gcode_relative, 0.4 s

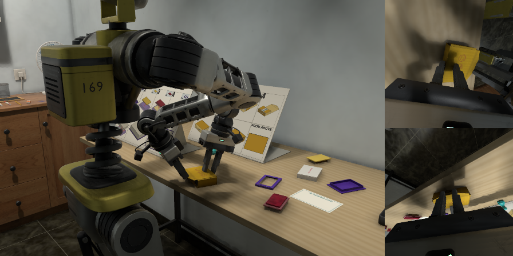R 250 32 37, 48 -14 -87, 28 96 0, 16. L 337 5 38, -29 9 -95, -91 28 30, 22. Base. Camera -330 -755 461, 60 76 -27, 78 -62 -1

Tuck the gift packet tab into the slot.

T1 G91 G1 X0.1 Y0.1 Z-3.4
T2 G91 G1 X0.0 Y0.0 Z0.0 A0.0 B0.0 C0.0 S21.4
